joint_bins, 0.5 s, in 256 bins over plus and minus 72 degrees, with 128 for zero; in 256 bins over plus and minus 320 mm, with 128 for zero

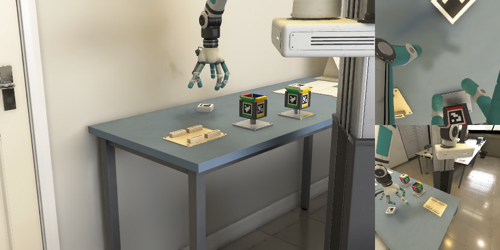R joints 57 53 93 0 35 143, 369 -476 948, 0 0 -100, -94 34 0, 73, tips 0 -45 147, 112 -37 129, 26 36 147, -26 36 147, -112 -36 129. Torso joints 862. Base. Camera 277 1360 1292, 10 -96 -27, -100 -10 -2

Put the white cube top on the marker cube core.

131 162 75 128 147 108 135 128 128 128 128 128 128 128 128 128 128 128 128 128 128 128 128 128 128 128
